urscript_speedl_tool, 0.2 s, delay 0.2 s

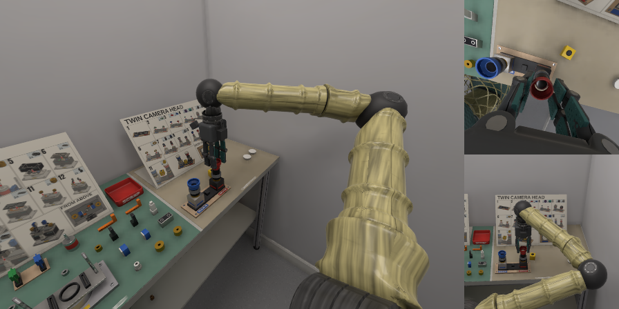R -61 347 547, 1 100 0, 62 0 79, 38. Base. Head -41 31. Camera 493, 0 51 86, 100 0 0

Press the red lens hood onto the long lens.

speedl(in_tool([-0.001, -0.001, 0.021, 0.00, 0.00, 0.00]), a=5)
rq_move(195)
set_base([0.000, 0.000, 0.00])
set_head([0.00, 0.00])
